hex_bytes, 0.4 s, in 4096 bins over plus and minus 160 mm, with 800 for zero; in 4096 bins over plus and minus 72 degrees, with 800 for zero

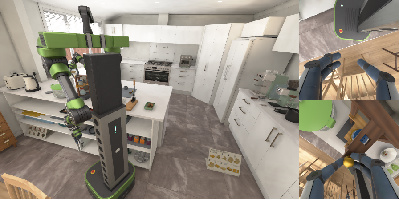R -913 449 1537, 1 100 0, 86 -1 51, 16, tips 0 -20 143, 12 12 145, -12 14 145. L -563 835 799, 0 100 0, 78 0 -62, 40, tips 0 29 145, 12 -28 146, -12 -28 146. Base. Camera 1675, 2 44 90, 100 -4 0

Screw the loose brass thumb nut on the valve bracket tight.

7FD7F57FA800801C00FD9800800800800800800800800800800800800800800800AF0800800800800800800800800800800800800
